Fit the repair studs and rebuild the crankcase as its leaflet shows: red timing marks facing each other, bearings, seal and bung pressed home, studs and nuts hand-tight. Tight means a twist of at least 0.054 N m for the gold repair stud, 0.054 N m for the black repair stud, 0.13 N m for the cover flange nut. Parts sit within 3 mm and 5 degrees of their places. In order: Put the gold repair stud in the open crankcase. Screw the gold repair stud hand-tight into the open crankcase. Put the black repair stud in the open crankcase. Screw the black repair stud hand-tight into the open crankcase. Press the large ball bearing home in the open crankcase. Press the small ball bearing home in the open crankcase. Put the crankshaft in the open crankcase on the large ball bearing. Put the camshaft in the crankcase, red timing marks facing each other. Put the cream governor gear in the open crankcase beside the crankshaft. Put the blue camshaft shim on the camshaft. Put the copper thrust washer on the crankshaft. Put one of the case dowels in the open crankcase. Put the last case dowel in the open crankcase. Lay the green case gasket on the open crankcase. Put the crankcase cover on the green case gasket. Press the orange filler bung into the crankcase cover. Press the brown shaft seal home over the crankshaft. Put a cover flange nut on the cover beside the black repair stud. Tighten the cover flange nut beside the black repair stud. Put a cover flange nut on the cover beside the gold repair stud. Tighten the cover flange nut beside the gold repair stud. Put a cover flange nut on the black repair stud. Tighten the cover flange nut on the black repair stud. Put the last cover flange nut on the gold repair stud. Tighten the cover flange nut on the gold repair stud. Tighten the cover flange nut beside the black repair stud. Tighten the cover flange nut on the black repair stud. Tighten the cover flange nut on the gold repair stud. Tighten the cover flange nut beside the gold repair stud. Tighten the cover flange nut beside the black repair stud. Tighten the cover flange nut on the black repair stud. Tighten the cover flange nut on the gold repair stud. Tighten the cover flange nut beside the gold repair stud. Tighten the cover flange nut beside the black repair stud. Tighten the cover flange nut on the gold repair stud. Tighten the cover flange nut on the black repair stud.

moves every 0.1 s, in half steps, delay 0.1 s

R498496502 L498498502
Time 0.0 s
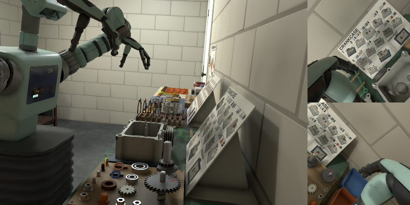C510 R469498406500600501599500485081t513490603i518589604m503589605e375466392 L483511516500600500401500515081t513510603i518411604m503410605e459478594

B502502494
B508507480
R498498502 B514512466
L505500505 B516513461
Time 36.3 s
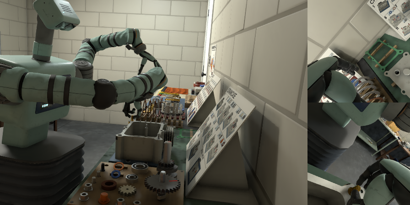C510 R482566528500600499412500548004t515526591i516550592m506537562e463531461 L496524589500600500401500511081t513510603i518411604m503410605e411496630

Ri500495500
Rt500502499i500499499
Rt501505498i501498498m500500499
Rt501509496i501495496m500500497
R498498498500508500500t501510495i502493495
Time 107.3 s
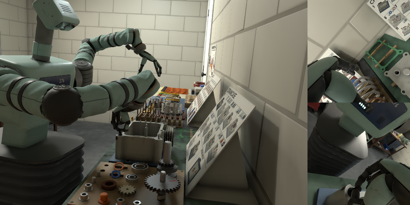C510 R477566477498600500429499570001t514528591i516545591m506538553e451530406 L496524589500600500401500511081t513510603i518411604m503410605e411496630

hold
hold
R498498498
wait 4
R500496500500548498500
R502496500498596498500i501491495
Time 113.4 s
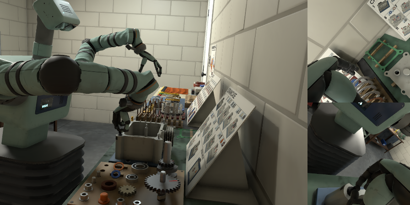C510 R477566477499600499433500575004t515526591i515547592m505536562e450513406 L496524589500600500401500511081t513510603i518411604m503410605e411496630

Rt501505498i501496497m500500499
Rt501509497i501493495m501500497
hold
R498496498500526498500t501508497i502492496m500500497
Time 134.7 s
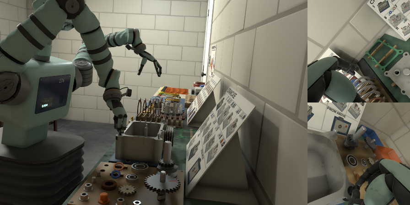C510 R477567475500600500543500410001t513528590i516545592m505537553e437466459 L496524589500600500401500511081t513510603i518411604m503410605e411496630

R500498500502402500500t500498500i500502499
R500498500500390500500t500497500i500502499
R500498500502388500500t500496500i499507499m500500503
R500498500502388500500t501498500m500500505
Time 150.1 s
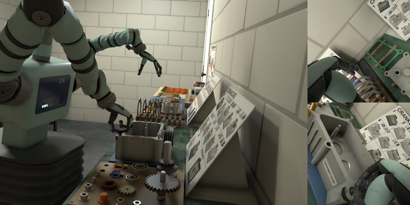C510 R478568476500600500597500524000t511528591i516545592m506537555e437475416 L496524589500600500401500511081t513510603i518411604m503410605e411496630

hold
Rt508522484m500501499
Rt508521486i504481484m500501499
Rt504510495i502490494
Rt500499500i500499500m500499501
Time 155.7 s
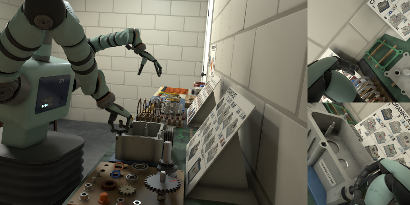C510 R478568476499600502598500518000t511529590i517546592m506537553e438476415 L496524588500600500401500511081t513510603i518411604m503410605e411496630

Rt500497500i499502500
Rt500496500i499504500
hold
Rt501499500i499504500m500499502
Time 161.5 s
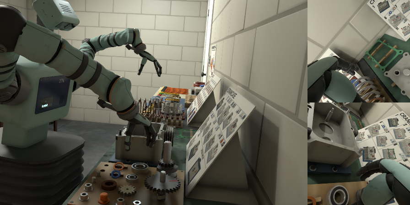C510 R495569448499600502579500562065t513501604i520578605m505579605e426490392 L496524588500600500401500511081t513510603i518411604m503410605e411496630

R498522502
R498510502
hold
hold
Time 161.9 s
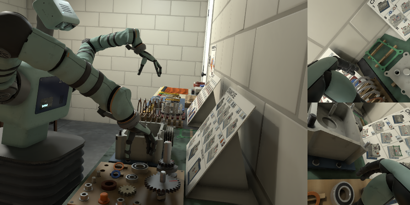C510 R495574448499600501578500562066t513500604i520578606m505579605e429493393 L496524589500600500401500511081t513510603i518411604m503410605e411496630

hold
R498508500
R498520500
R498532500498500500500
R500538500
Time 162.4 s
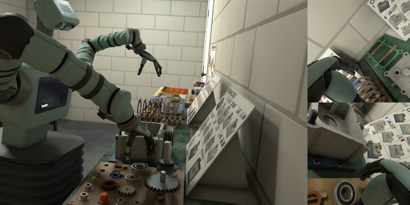C510 R496576449499600501578500562066t513500604i520578606m505579605e430494393 L496524589500600500401500511081t513510603i518411604m503410605e411496630

R498530500
R498518498500498498500
R498506500
hold
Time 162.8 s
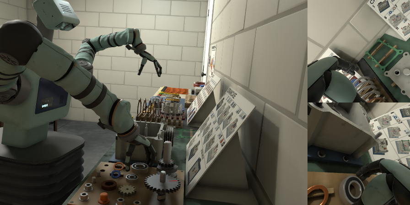C510 R496583448499600500578501563066t513500604i520578606m505579605e433497394 L496524589500600500401500511081t513510603i518411604m503410605e411496630

hold
hold
Rt500506500i500496500m500495500
hold
Ri500496500m500495500
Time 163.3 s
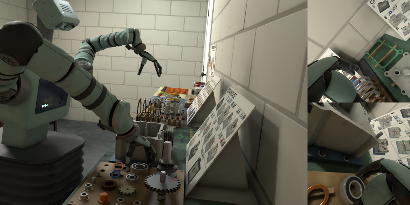C510 R496583449499600500578500563062t513502604i520577606m505576605e433497394 L496524589500600500401500511081t513510603i518411604m503410605e411496630

Rt500505500i500496500m500495500
Rt500505500i500496500m500495500
Rt500505500i500496500m500495500
Rt500505500i500496500m500500499
Rt499500500i500496500m500501500
Ri500501500m500499500
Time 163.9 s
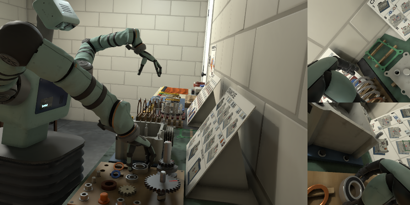C510 R496583449499600500578500563049t513509604i520571606m505570605e433497394 L496524589500600500401500511081t513510603i518411604m503410605e411496630

Rt500509500i500497500m500495500
R496496498t501519497i500492499m500490498
R496494498t502525496i499488499m500488498
R498488500
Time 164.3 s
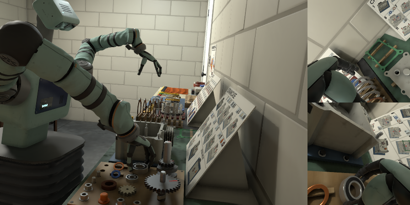C510 R496583448499600500578500563047t513511605i520570605m505570605e433497394 L496524589500600500401500511081t513510603i518411604m503410605e411496630

R498480502t502524495i499487498m500487497
R496474502e494482504
R496472500e494484504
R498478500e496494500
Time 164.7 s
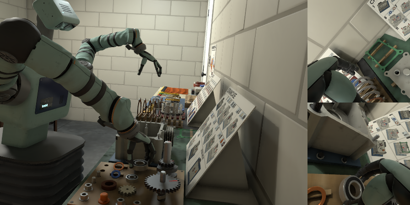C510 R496580449499600500578500563045t513512605i520569605m506569605e432494394 L496524589500600500401500511081t513510603i518411604m503410605e411496630

R498488498
hold
hold
hold
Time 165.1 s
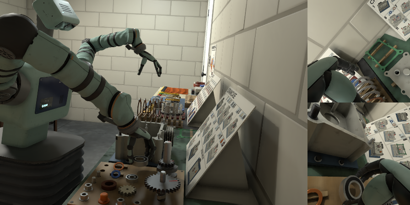C510 R496577448499600500578500563045t513511605i520569605m506569605e431493394 L496524589500600500401500511081t513510603i518411604m503410605e411496630

R498484502
R496466504
R497442514500502500500
R496426530
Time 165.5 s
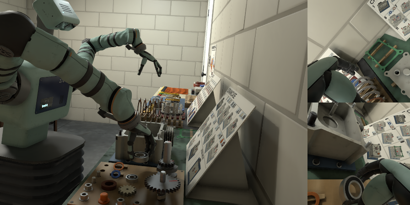C510 R496573449499600500578500563045t513511605i520569605m506569605e430492394 L496524589500600500401500511081t513510603i518411604m503410605e411496630

R496434560
R498456588498502500500e532452564
R497478602e544452585
R495492609500502500500
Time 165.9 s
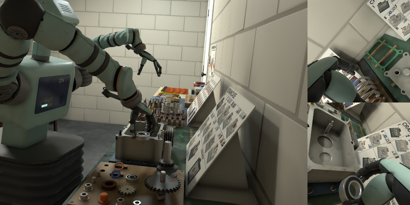C510 R496561464499600499579501561045t513512605i520569605m506569605e432483402 L496524588500600500401500511081t513510603i518411604m503410605e411496630

R496496611502502500500
R496498611
R497498604502502498500t503524495i498488499
R497502598
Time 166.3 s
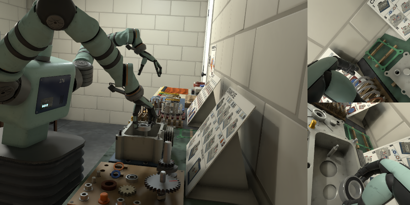C510 R496561489499600499580502560045t513511605i521569605m506569605e442476422 L496524589500600500401500511081t513510603i518411604m503410605e411496630

R495522579
R496544554
R498554526502502500500
R500552506e529542510
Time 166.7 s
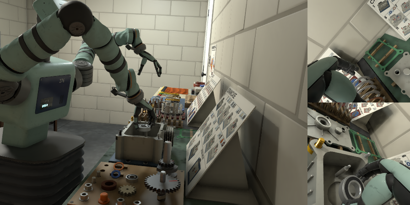C510 R496569505499600499580501560045t514511605i520569605m506569605e449478438 L496524589500600500401500511081t513510603i518411604m503410605e411496630

R500538498e522536500
R498522498e514524497
Re508514499
R496500500
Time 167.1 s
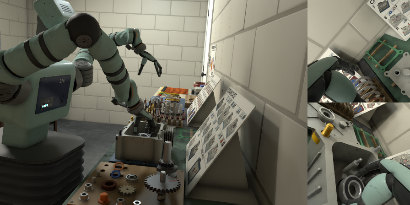C510 R496577505499600500581501559045t514511605i520569605m506569605e453486439 L496524589500600500401500511081t513510603i518411604m503410605e411496630

hold
hold
R500504496
R500510496500498500500
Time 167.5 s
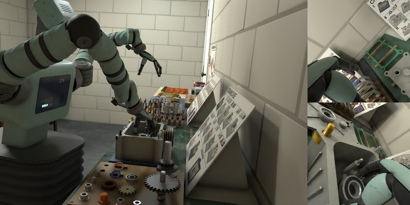C510 R496577505499600500581501559045t514511605i520569605m506569605e454486439 L496524589500600500401500511081t513510603i518411604m503410605e411496630

R500510498
R498508500t500524495
R496506500
R496506498
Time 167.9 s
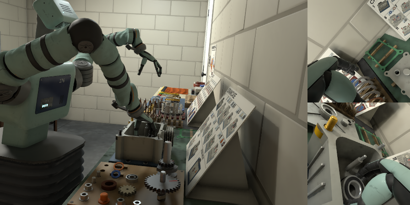C510 R496580505499600500580501560045t514512605i520569605m506569605e455489438 L496524589500600500401500511081t513510603i518411604m503410605e411496630

hold
hold
hold
R498496498
hold
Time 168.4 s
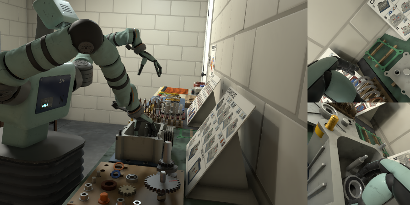C510 R496580506499600500580501560045t513512605i520570605m506569605e455489438 L496524589500600500401500511081t513510603i518411604m503410605e411496630

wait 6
Rt501517497i499491499m500491499
Rt500505500i500497500m500497500
Rt500499500i500501500m500501500
Rt500499500i500501500m500501500
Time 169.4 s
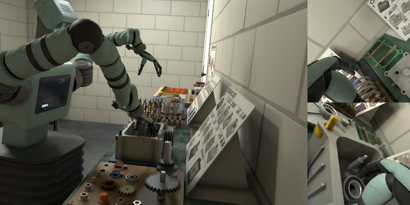C510 R496580506499600500580501560046t513512605i520570605m506570605e455489438 L496524589500600500401500511081t513510603i518411604m503410605e411496630

Rt500498500i500502500m500502500
Rt500498500i500502500m500502500
Rt500497500i500503500m500502500
R496490500t500498500
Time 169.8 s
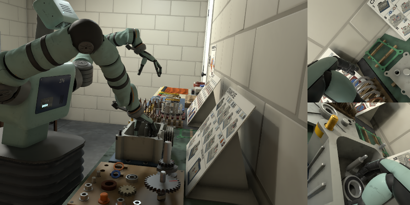C510 R497580506499600500580501560051t513509605i520573605m506572605e455489438 L496524589500600500401500511081t513510603i518411604m503410605e411496630

R496486500
R496484500502500498500t500498500i500499500m500499500
R496484500i500497500
Rt500499500
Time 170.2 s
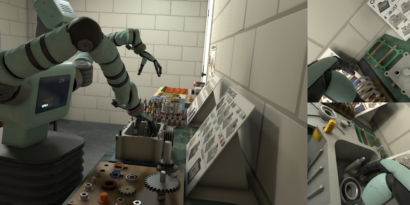C510 R496578506499600500580500560054t513507605i520574605m506573605e454488438 L496524589500600500401500511081t513510603i518411604m503410605e411496630

hold
hold
Rt500502500i500497500m500497500
R498496498t500508500i500492500m500491500
Rt500511500i500488500m500488500
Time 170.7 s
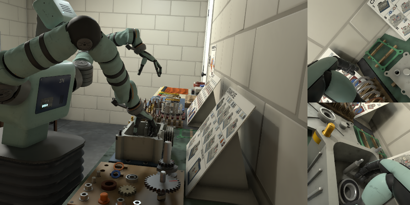C510 R496577506500600501580500560053t513507605i520571605m506572605e454487438 L496524589500600500401500511081t513510603i518411604m503410605e411496630

Rt500510500i500495500m500493500
Rt500503500i500495500m500495500
Rt500504500m500497500
Rt500504499i499495499m500496499
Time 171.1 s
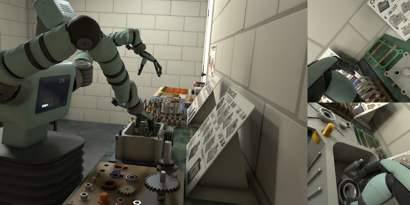C510 R496577506500600501580500560033t513516605i520562606m506561605e454487438 L496524589500600500401500511081t513510603i518411604m503410605e411496630

Rt501515496i499491498m500492497
Rt500504499i500498499m500498499
R498504498t500498501i500502501m500502501
R498508498t499493502
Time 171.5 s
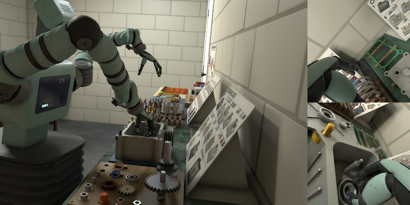C510 R496577506500600501580500560018t513525603i520556604m506556604e454487438 L496524589500600500401500511081t513510603i518411604m503410605e411496630

R498510498i500503501
R498508498
R496508498
R496510498
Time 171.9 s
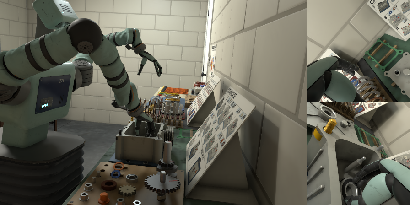C510 R496579506500600501580500560027t513520604i520559605m506559605e455489438 L496524589500600500401500511081t513510603i518411604m503410605e411496630

hold
Rt500498500
Ri501500500
Rt501497500
R496508498t501494500i501504500m500504500
R498496498t501487500i501511500m500511500
R498476496t501485500i501513500m499513500
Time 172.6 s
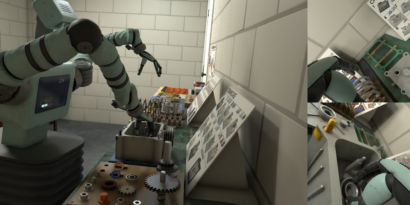C510 R497579506500600501580500560027t513520604i520559605m506559605e455489438 L496524589500600500401500511081t513510603i518411604m503410605e411496630

R495440486t500491500
R492420468500498500500t499499500i500502500m500502500
R490430439500494500500i499498500m500498500
R490452410500490500500t500503500
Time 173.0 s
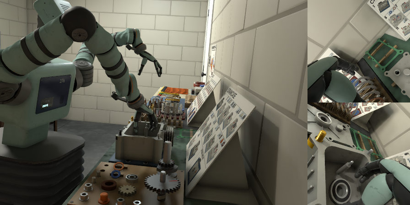C510 R496569502500600501580500560052t513507604i521571605m505572605e449480436 L496524589500600500401500511081t513510603i518411604m503410605e411496630

R491476392500488502500m500498500
R492494384498486502500
R492498384498486500500
R490496386500488500500
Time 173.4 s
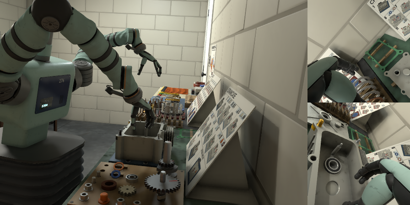C510 R494562481499600501574500567047t513510604i520569605m505569605e440478415 L496524589500600500401500511081t513510603i518411604m503410605e411496630

R488496389500488502500
R490498388498486502500
R493498390498486500500e445550432
R493502392500488500500e446542446
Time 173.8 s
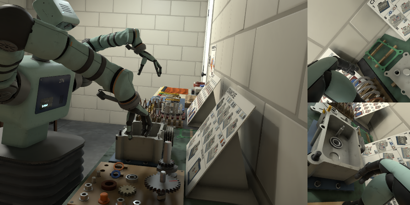C510 R493562456499600500567500574046t513510604i520569605m505569605e428491393 L496524589500600500401500511081t513510603i518411604m503410605e411496630

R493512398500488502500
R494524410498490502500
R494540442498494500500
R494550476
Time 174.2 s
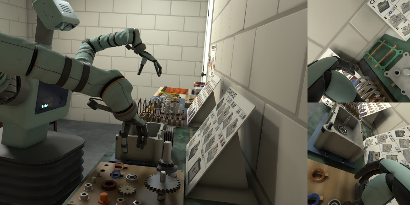C510 R491565434499600500560500580046t513510604i520569605m505569605e417500383 L496524589500600500401500511081t513510603i518411604m503410605e411496630

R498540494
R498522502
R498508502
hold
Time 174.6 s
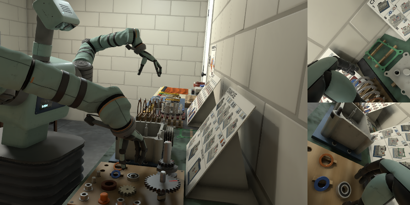C510 R491574431499600500559501580046t513510604i520569605m505569605e418504381 L496524589500600500401500511081t513510603i518411604m503410605e411496630

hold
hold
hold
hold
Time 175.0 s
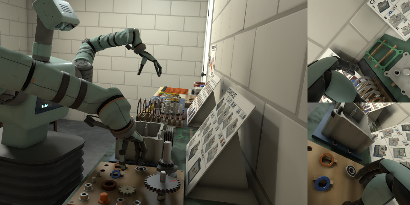C510 R491574431499600500559501580046t513510604i520569605m505569605e418505381 L496524589500600500401500511081t513510603i518411604m503410605e411496630

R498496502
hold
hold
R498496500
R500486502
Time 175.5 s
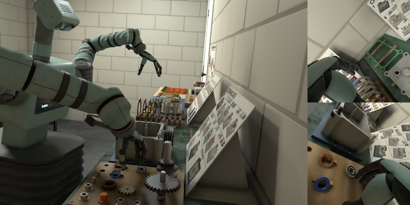C510 R491574431499600500559501580046t513510604i520569605m505569605e418504381 L496524589500600500401500511081t513510603i518411604m503410605e411496630

R503476512502498500500
R513478537502492500500e529488518
R524488562500488500500
R524500564500490500500
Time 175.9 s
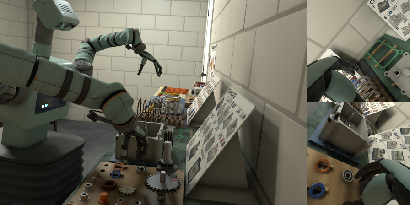C510 R493571435499600501557500582046t513510604i520569605m505569605e421503383 L496524588500600500401500511081t513510603i518411604m503410605e411496630

R518512553500492500500
R508514530
R501514508
R496508498
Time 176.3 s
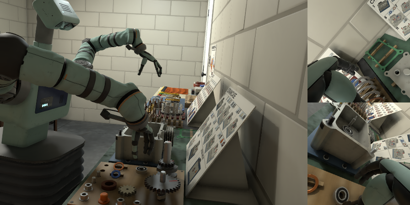C510 R498573447498600500552501585046t513510604i520569605m505569605e430504388 L496524589500600500401500511081t513510603i518411604m503410605e411495630

hold
hold
hold
R498508500
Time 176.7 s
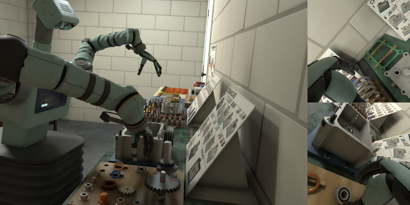C510 R497574447499600500552500585046t513510604i520569605m505569605e430504388 L496524589500600500401500511081t513510603i518411604m503410605e411496630

R498520498
R498530498
R498536498500498498500
R498530498
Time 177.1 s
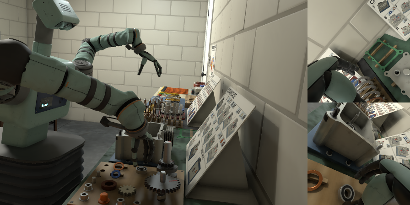C510 R497579447499600500552500585046t513510604i520569605m505569605e431507388 L496524589500600500401500511081t513510603i518411604m503410605e411495630

R498516498
R498506500
Re504496504
hold
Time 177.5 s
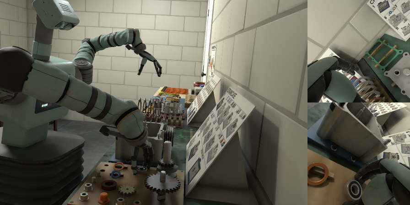C510 R498584446499600500552500586046t513510604i520569605m505569605e432510388 L496524589500600500401500511081t513510603i518411604m503410605e411496630

hold
Rt500503500i500497500m500497500
Rt500505500i500495500m500495500
Ri500495500
